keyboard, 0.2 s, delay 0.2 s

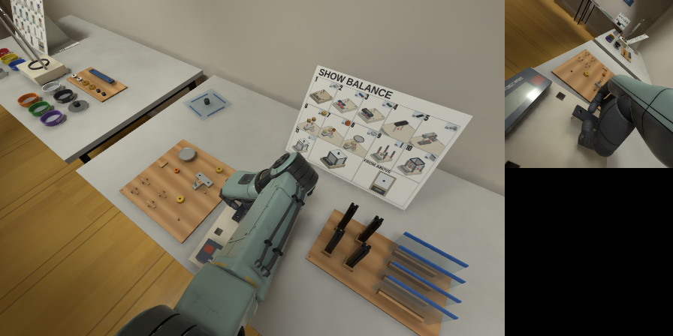R -46 597 311, 0 100 0, -84 0 54, 8, tips 22 36 129, 24 72 130, 8 54 77, -13 51 69. Base. Camera 661, -2 79 61, 100 3 0

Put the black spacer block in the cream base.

> f1 x8
